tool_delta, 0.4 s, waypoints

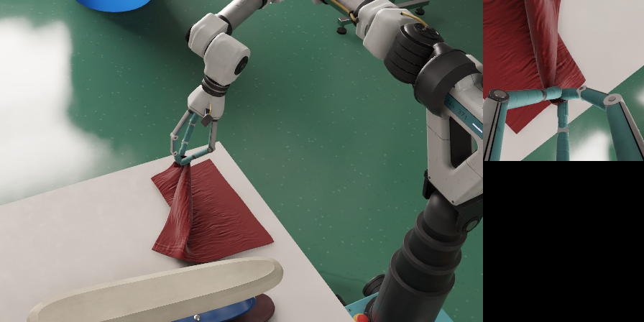R 8 1267 1315, -29 95 -16, -83 -16 54, 0, tips 0 -8 197, 0 -1 199, -10 5 198. Base. Camera 1336, 8 69 72, 99 -12 0

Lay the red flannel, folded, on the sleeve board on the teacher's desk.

R462482512487522500513t500513495i479488489m518490492 B500500500
